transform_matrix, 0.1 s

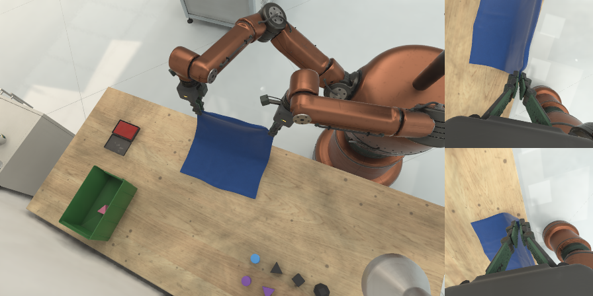R 456 -691 1042, 5 -5 -100, -100 -2 -5, 7. L 440 -396 1044, 13 -27 -95, -99 -3 -13, 4. Camera 861 -232 1972, -29 -30 -91, -43 89 -16
right matrix: 0.022 -0.998 0.051 0.456 -0.998 -0.024 -0.053 -0.691 0.054 -0.049 -0.997 1.042; gripper: 0.007
left matrix: -0.004 -0.991 0.135 0.440 -0.962 -0.033 -0.271 -0.396 0.273 -0.131 -0.953 1.044; gripper: 0.004

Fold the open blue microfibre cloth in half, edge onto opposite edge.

right matrix: 0.021 -0.997 0.070 0.490 -0.997 -0.026 -0.071 -0.689 0.072 -0.069 -0.995 1.044; gripper: 0.005
left matrix: -0.003 -0.987 0.163 0.474 -0.958 -0.044 -0.283 -0.393 0.287 -0.157 -0.945 1.045; gripper: 0.000
